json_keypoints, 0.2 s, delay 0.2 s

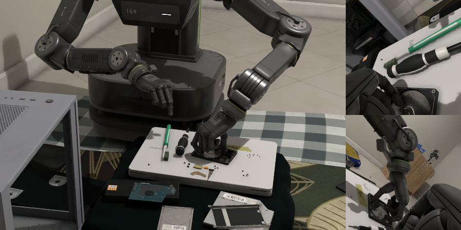R 478 165 295, 28 44 -85, 46 71 52, 0, tips 18 37 67, 15 39 104, 5 36 62, -8 34 56, -19 32 50. L 551 291 230, 0 0 -100, -57 82 0, 15, tips 13 -20 90, 14 -58 91, 6 -36 62, -8 -34 55, -18 -32 50. Camera 1714 485 891, -88 -22 -43, -25 97 2
{"right": {"points": [443.6, 111.7, 397.5, 473.0, 157.4, 290.1, 482.2, 171.7, 300.5], "thumb": [18.2, 36.9, 67.4], "index": [14.6, 39.4, 104.4], "middle": [4.9, 36.4, 62.0], "ring": [-8.3, 33.9, 55.8], "little": [-19.0, 32.2, 50.4]}, "left": {"points": [550.7, 290.4, 350.3, 541.3, 304.9, 230.2, 561.1, 276.4, 230.3], "thumb": [13.5, -20.0, 90.5], "index": [14.1, -58.2, 91.2], "middle": [5.6, -36.5, 61.8], "ring": [-8.3, -33.8, 55.2], "little": [-17.9, -32.4, 50.3]}}

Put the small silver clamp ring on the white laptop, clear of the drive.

{"right": {"points": [443.5, 111.6, 397.6, 472.9, 157.4, 290.2, 482.2, 171.7, 300.7], "thumb": [18.1, 37.0, 67.4], "index": [14.6, 40.1, 104.2], "middle": [4.9, 36.2, 62.6], "ring": [-8.2, 33.9, 55.7], "little": [-18.5, 32.3, 50.6]}, "left": {"points": [550.9, 290.9, 349.7, 543.6, 302.3, 229.7, 559.0, 280.2, 229.7], "thumb": [14.4, -25.0, 90.4], "index": [15.3, -51.8, 91.5], "middle": [5.6, -36.5, 61.9], "ring": [-8.4, -33.9, 55.2], "little": [-17.7, -32.4, 50.4]}}
